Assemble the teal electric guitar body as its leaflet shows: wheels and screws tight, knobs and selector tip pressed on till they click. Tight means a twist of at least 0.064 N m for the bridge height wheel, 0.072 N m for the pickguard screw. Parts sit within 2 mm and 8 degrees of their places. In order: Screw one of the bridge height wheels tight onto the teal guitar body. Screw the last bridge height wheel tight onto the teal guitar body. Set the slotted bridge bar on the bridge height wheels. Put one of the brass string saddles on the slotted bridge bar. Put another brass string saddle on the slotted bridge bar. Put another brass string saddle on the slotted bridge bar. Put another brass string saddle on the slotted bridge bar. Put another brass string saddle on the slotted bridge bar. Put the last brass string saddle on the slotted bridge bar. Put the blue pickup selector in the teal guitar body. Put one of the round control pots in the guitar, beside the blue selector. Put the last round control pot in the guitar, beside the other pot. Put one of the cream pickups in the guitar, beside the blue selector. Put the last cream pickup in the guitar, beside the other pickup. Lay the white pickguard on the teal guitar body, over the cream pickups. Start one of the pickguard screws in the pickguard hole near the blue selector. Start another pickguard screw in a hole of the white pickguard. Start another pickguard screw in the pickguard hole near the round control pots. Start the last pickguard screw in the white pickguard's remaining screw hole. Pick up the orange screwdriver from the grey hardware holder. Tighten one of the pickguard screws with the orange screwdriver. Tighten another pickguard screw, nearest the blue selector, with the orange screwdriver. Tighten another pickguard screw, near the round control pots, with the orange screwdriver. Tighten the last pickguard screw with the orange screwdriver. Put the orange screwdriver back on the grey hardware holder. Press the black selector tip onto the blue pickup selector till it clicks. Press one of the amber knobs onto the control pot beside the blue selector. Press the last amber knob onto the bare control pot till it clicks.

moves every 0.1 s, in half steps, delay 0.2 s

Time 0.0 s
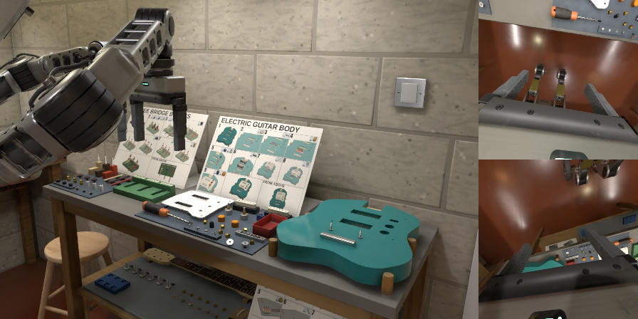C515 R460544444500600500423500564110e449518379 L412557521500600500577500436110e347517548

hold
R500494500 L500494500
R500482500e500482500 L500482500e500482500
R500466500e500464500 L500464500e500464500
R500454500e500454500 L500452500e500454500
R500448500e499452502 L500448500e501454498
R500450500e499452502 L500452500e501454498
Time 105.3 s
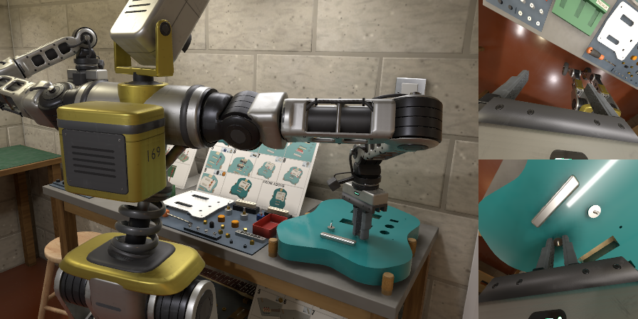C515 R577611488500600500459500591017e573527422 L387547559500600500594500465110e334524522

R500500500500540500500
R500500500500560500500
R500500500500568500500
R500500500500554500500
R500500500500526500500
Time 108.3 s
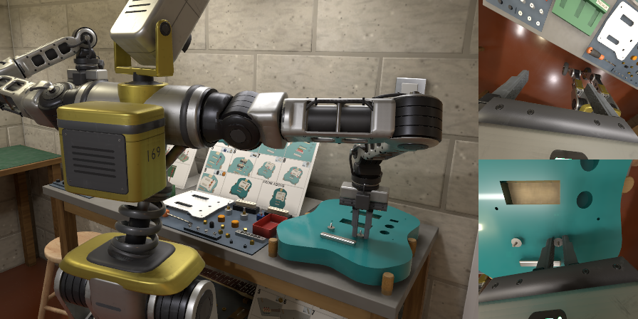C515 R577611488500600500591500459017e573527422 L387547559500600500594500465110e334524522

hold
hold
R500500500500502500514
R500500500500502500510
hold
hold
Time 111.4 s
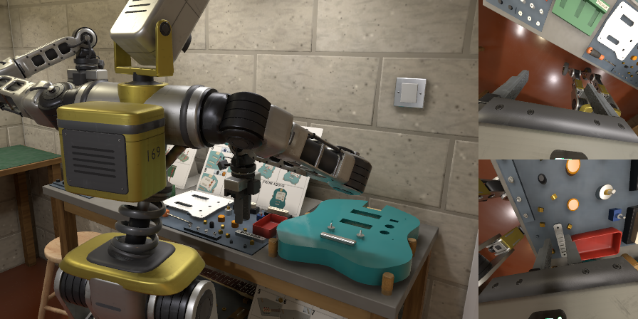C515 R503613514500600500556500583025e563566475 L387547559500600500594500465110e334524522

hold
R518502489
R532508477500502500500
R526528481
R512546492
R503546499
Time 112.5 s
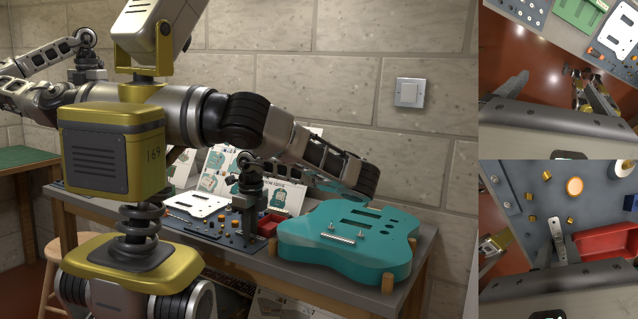C515 R508623511500600500557500582025e565567467 L387547559500600500594500465110e334524522

hold
hold
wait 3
R501470498
R501438498
R504414500
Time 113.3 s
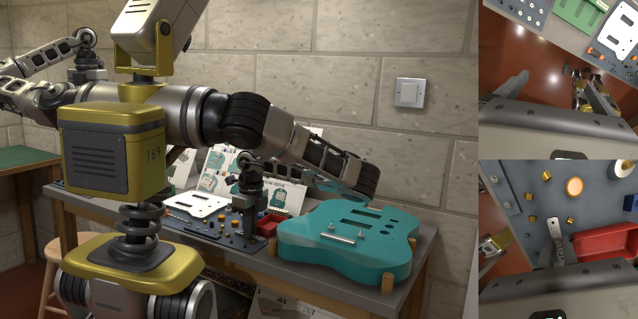C515 R508623511500600500557500582017e565567467 L387547559500600500594500465110e334524522

R514406498
R545426488
R576456478
R594480473
R600494473
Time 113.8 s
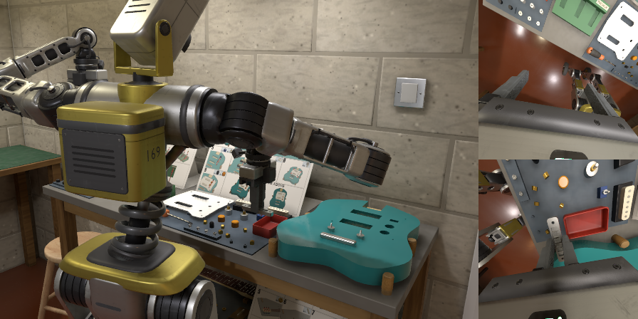C515 R515602509500600500557500582017e570558466 L387547559500600500594500465110e334524522

R603498472
R601498471
R601498471
R601498471
R603498472
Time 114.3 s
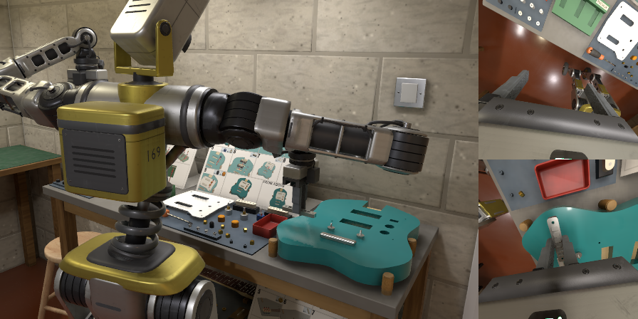C515 R542600501500600500557500582017e576543439 L387547559500600500594500465110e334524522

R598500472
R578512478
R553522485
R526518492498498499500
hold
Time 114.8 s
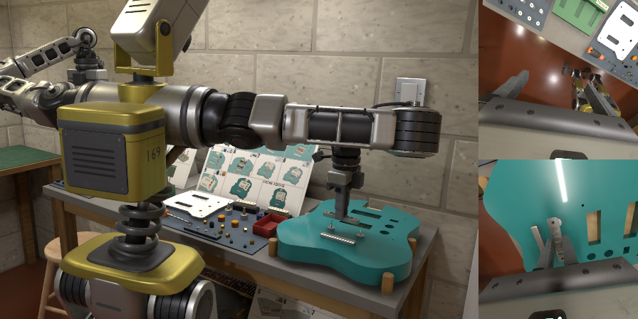C515 R567602494500600500557500582017e574532424 L387547559500600500594500465110e334524522

R500500500
hold
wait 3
R500506500
R500514500
R500514500
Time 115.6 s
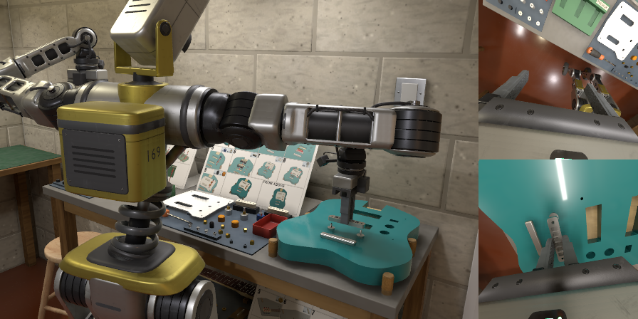C515 R569603493500600500557500582017e574531423 L387547559500600500594500465110e334524522

R497510501
R498506499
hold
hold
hold
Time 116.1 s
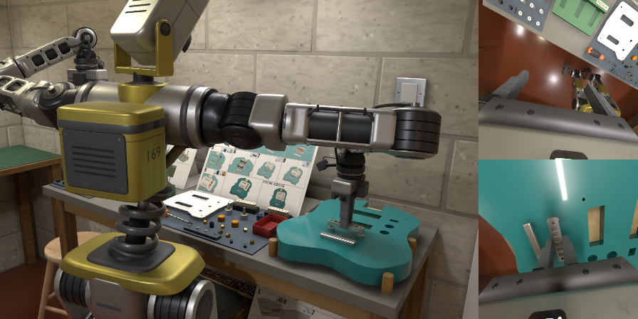C515 R569606493500600500557500582017e574532424 L387547559500600500594500465110e334524522

R500506500
R500512500
R500512500
R501506503
R499502502
R500500500
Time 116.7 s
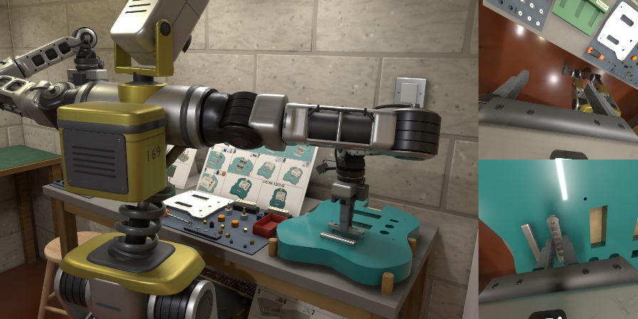C515 R569609493500600500557500582017e574533425 L387547559500600500594500465110e334524522

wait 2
R500502500500502500515
R500502500500502500509
R500500500500500500500
R500500500
R496486500500502500500
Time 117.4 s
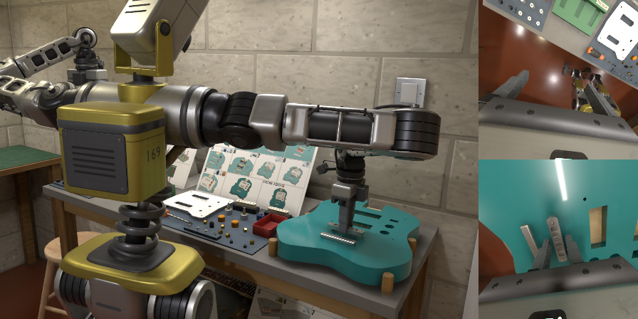C515 R569609493500600500557500582026e574533425 L387547559500600500594500465110e334524522

R491462500500504500500
R464456506500518500500
R427474511500540500500
R403494515500554500497
R395500518500558500507
